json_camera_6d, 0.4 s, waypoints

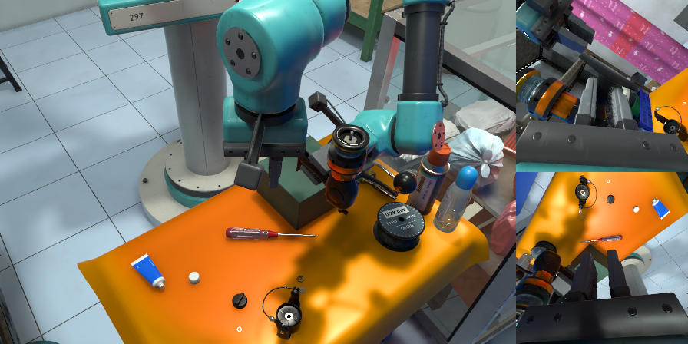R 6 0 571, -2 70 71, -100 0 -3, 17. L 92 -7 676, -69 34 -64, -38 59 71, 16. Camera 731, 0 -71 -71
{"right": {"position": [0.006, 0.000, 0.571], "rotation": [0.017, 0.710, -0.704, -1.000, -0.003, -0.028], "gripper": 0.017}, "left": {"position": [0.092, -0.007, 0.676], "rotation": [-0.623, -0.733, 0.275, -0.378, 0.589, 0.714], "gripper": 0.016}}

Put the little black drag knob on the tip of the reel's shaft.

{"right": {"position": [-0.033, 0.073, 0.629], "rotation": [-0.404, 0.643, -0.650, -0.915, -0.287, 0.284], "gripper": 0.021}, "left": {"position": [0.102, -0.031, 0.680], "rotation": [-0.626, -0.723, 0.292, -0.365, 0.602, 0.710], "gripper": 0.000}}
